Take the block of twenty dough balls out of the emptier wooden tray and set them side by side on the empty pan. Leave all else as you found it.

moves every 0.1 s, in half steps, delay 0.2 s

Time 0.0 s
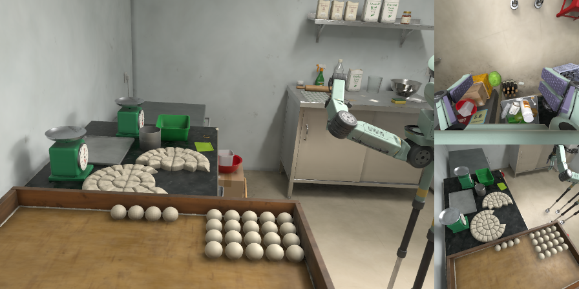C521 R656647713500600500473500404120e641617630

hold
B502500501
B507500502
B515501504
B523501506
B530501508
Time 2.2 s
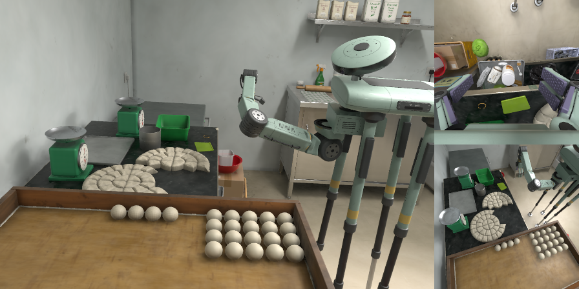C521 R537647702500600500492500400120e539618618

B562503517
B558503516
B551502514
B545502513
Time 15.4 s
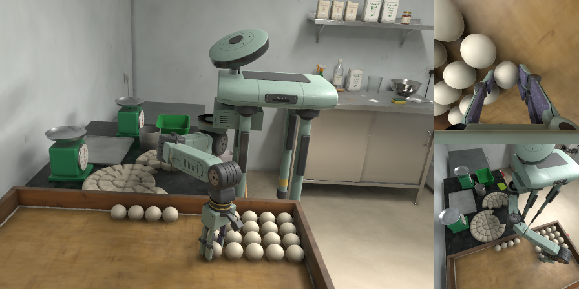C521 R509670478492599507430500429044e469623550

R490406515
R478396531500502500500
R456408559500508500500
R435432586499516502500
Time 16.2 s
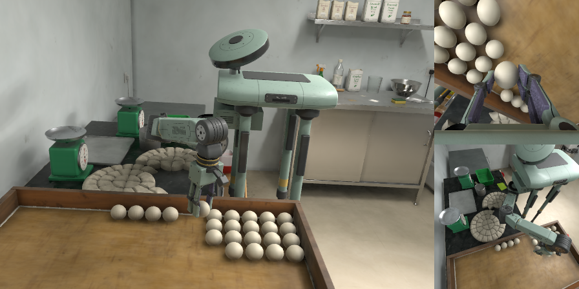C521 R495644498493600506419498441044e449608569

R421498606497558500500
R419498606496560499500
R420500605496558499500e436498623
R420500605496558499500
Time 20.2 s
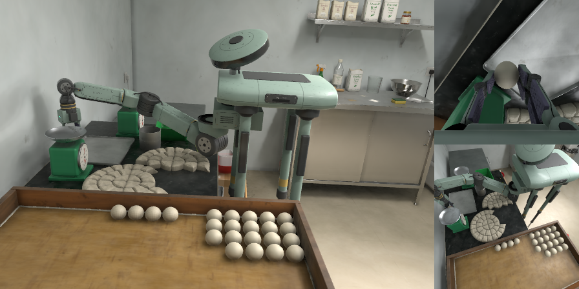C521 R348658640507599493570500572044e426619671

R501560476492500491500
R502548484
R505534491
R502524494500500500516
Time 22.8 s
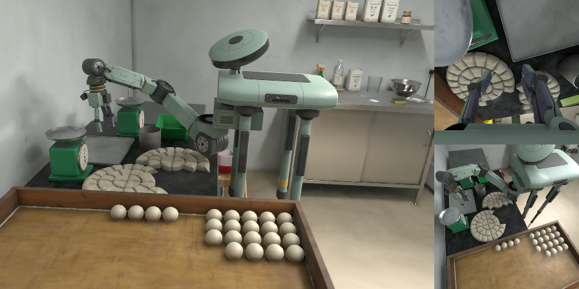C521 R394631618513599498519500598060e440606683

R589502423499442502500
R588498424497444500500
R590496421497444500500e471502456
R591500417497444500500
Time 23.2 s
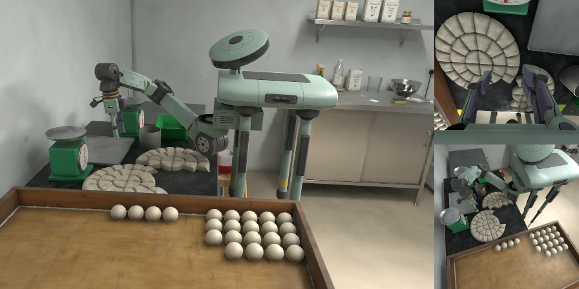C521 R411631603511599503479499598060e437605678

R586502417497444500500
R583502418497444500500
R585502414497442500504
R585504414497444500500
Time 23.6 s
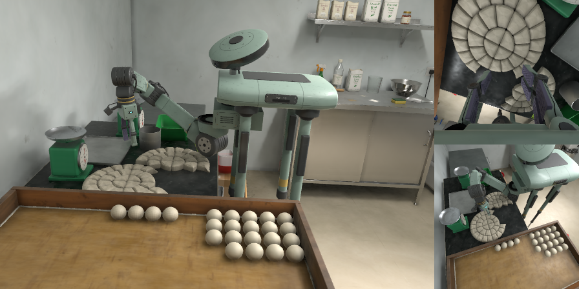C521 R429631585507600506442500581060e430604665

R585502414497444500500
R584502416497444500500
R583502415497446500500
R583502415494446501500
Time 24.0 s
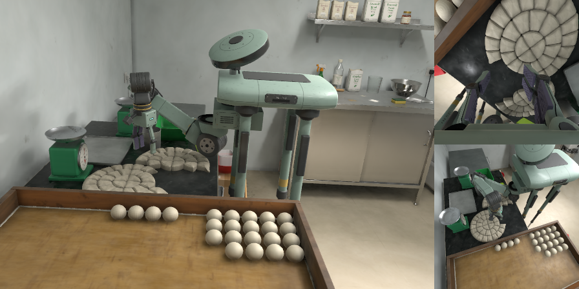C521 R447632568504600507414500552064e426602646

R580500415494444501500e498498389
R578498414496444499500e505502384
R579500412496444499500
R575502414496446499500
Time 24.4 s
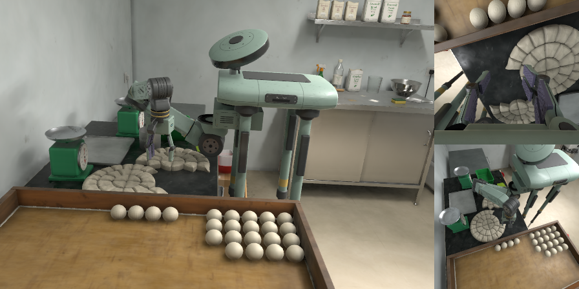C521 R463631550501600506401500514064e425600623

R574500416496446499500
R573500415496446499500
R572500412496446499500
R572500409494444498500
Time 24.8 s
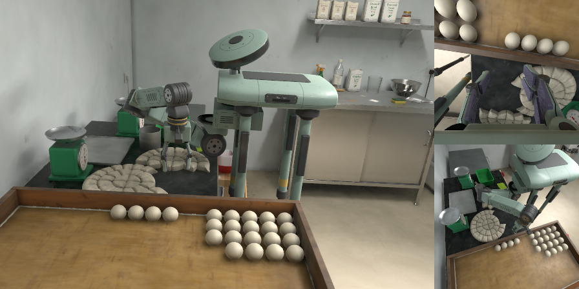C521 R479632532499600504403500474064e431600600

R572502406495446496500
R577512400495452496500
R580526395496458499500
R570546408496472499500
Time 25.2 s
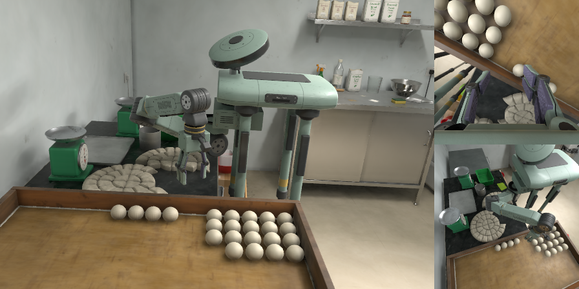C521 R494632512500600502420501440064e443603578

R559560422497486500500
R540568443497496500500
R527566460
R512550481
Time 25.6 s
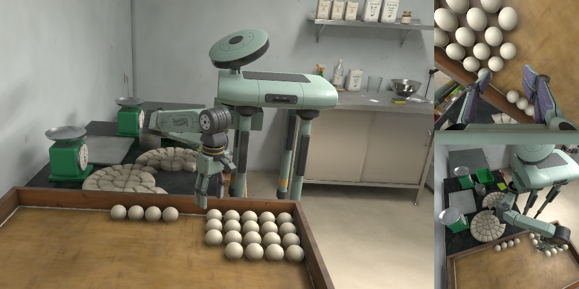C521 R507643495499600501430500429064e456608564

R505534494
R501520498498500499500
R498512499
R498506499
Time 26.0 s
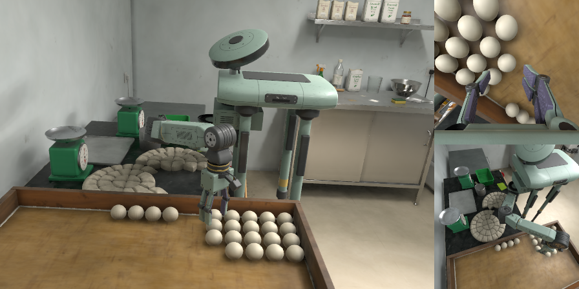C521 R509651493500600500429500429064e455612562

hold
hold
R497532500e490522497
R497562500
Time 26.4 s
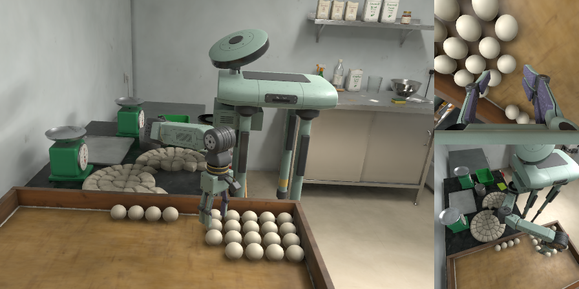C521 R509652493500600500429500429064e455612562

R497574500
R499564502
R499548502
R499532502500500500480
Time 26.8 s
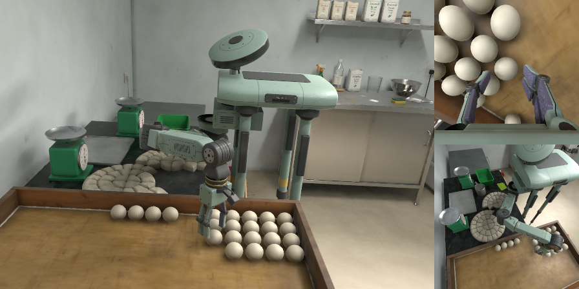C521 R509665493500600500429500429064e452619561

R500516500
R502508501
hold
hold
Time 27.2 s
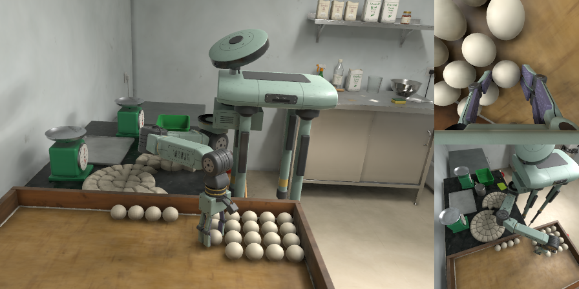C521 R509670493500600500429500429050e451621561

hold
hold
hold
hold
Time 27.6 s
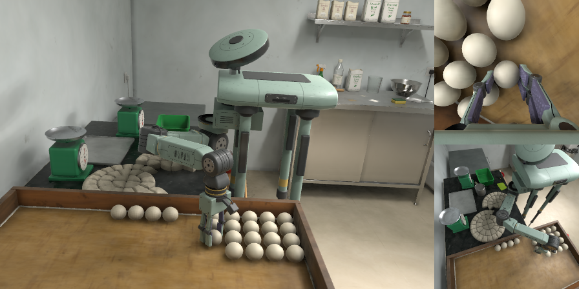C521 R509670493500600500429500429046e451621561

hold
R500502500500500500497
R500502500500500500496
R500502500500500500509
hold
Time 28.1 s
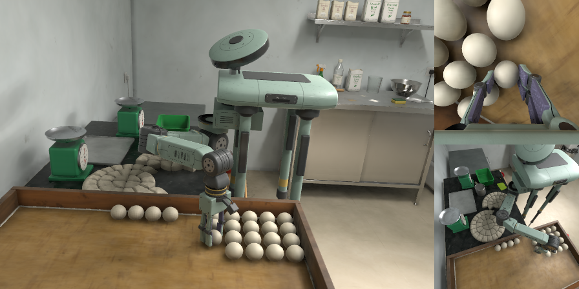C521 R509670493500600500429500429044e451621561

hold
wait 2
R501470498
R500438503
R490404515
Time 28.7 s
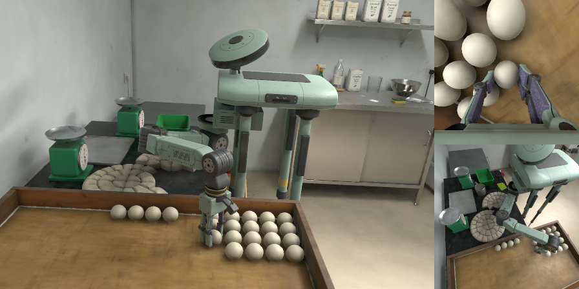C521 R509670493500600500429500429044e451621561

R474394536500502500500
R449406562500508500500
R432434584500516500500
R418462594501530498500
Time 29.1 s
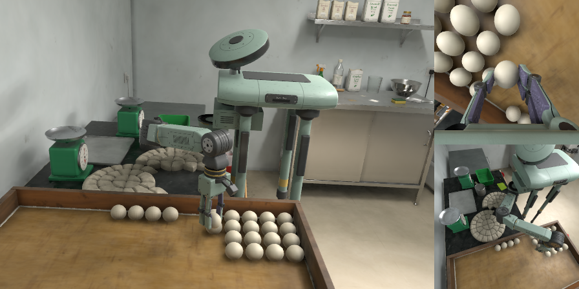C521 R506650498500600499428500430044e448611568

R417482595503542500500
R420494592503550500500e433494598
R421498593503556500500e438496604
R420500595503558500500e445496612
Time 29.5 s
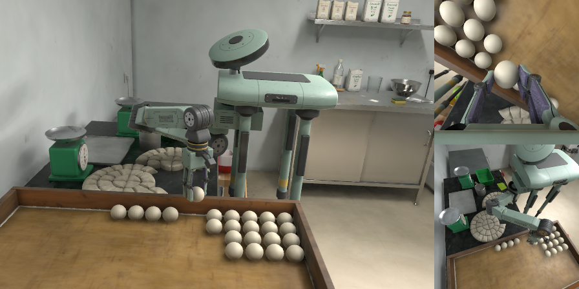C521 R490643517500600499414500448044e434607588

R418498594503558500500e455492618
R416498597503560500500e462496625
R418500594502558501500e471500625
R418502594502558501500
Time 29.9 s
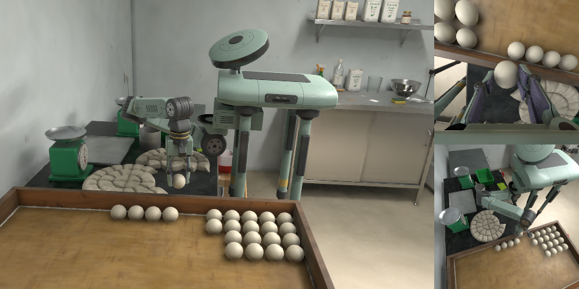C521 R473642537500600499401500487044e424606613

R420502595501558498500
R421502593501556498500
R418502594503558500500
R418502591503558500500
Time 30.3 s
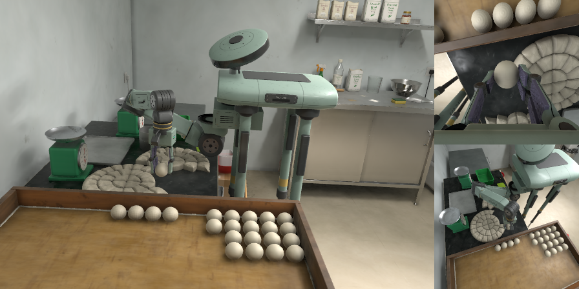C521 R457643557500600499404501528044e421607640

R417502590502556501500
R414502593502558501500e528520606
R418502588502556501500
R417502585500556500500
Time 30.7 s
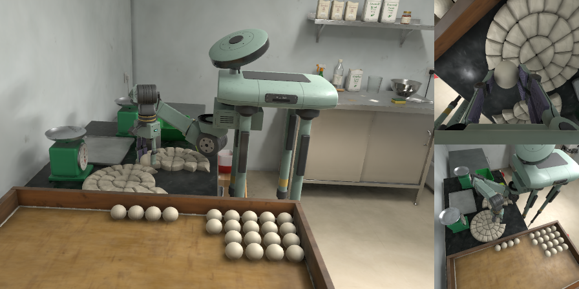C521 R440643576500600500423500564044e427610664

R416500587500556500500
R417500590502558501500
R419498589503558500500e561476568
R421498588502556501500e562470557
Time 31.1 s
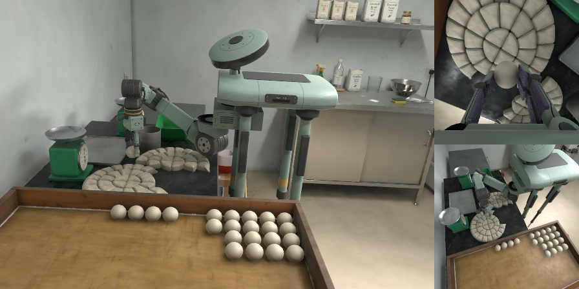C521 R423643595500600499455501589044e435613681

R419498589502556501500
R414500593502556501500
R414498590502556501500
R412496589502558501500
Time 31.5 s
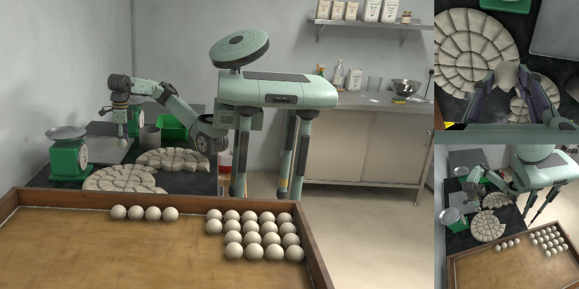C521 R406643614501600500495500600044e446610691

R415496586502556501500
R411498580500556503500
R405500572500556503500
R394504557502552501500
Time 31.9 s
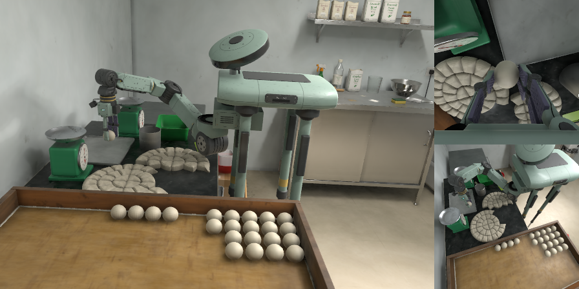C521 R389642632501600500535500594044e449609693

R384510544502546501500
R390524533502532501500
R402536527502520504500
R419546522502510504500
